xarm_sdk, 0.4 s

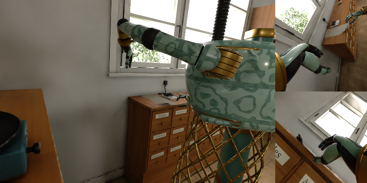R 127 -443 780, 76 -39 -53, 47 -24 85, 34, tips 13 16 104, 18 62 105, 4 63 105. L 431 -103 1035, 0 1 -100, -9 100 1, 46, tips 13 -9 105, 17 -69 105, 3 -69 105. Camera 217 682 1088, 19 -96 -22, -98 -21 7
right.set_servo_cartesian([126.7, -442.9, 779.7, 121.9, -0.1, 62.9])
right.set_gripper_position(361)
right.move_thumb(12.8, 15.8, 104.4)
right.move_index(17.6, 62.3, 105.2)
right.move_middle(3.6, 63.0, 105.2)
left.set_servo_cartesian([430.7, -103.3, 1035.0, 179.6, 0.0, -174.9])
left.set_gripper_position(490)
left.move_thumb(12.8, -9.5, 105.0)
left.move_index(17.4, -68.5, 105.3)
left.move_middle(3.4, -68.5, 105.0)

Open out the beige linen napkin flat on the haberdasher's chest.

right.set_servo_cartesian([135.5, -452.8, 773.8, 122.0, 0.1, 62.9])
right.set_gripper_position(365)
right.move_thumb(13.1, 15.6, 104.3)
right.move_middle(3.6, 63.5, 105.3)
left.set_servo_cartesian([431.3, -103.5, 1034.7, 179.6, 0.0, -174.9])
left.set_gripper_position(488)
left.move_thumb(13.0, -9.6, 105.0)
left.move_index(17.4, -68.4, 105.3)
left.move_middle(3.4, -69.4, 105.5)
